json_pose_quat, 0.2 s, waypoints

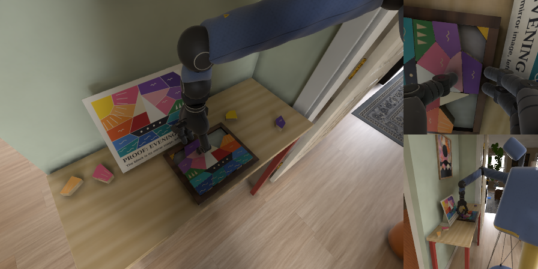R 632 -29 46, -1 -1 -100, 91 41 -1, 42, tips 0 -33 177, 15 32 178, -15 31 178. Base. Camera 249 84 629, 57 -21 -80, -26 -96 7
{"arm": {"position": [0.632, -0.029, 0.046], "rotation": [0.001, -0.541, -0.841, 0.004], "gripper": 0.042, "thumb": [0.000, -0.033, 0.177], "index": [0.015, 0.032, 0.178], "middle": [-0.015, 0.031, 0.178]}, "base": [0.000, 0.000, 0.000]}

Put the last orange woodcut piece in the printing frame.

{"arm": {"position": [0.631, -0.028, 0.066], "rotation": [0.002, -0.537, -0.843, 0.004], "thumb": [0.000, -0.032, 0.177]}}
